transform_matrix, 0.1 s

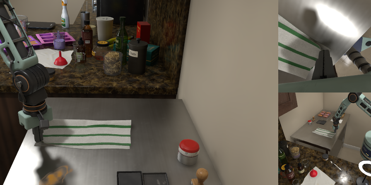R 328 -455 2, 0 0 -100, -100 5 0, 0. Camera -46 -1138 576, 70 55 -45, 64 -77 6
matrix: -0.052 -0.999 0.001 0.328 -0.999 0.052 0.002 -0.455 -0.003 -0.001 -1.000 0.002; gripper: 0.000

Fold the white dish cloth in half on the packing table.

matrix: -0.052 -0.999 0.001 0.327 -0.999 0.052 0.002 -0.454 -0.002 -0.001 -1.000 0.010
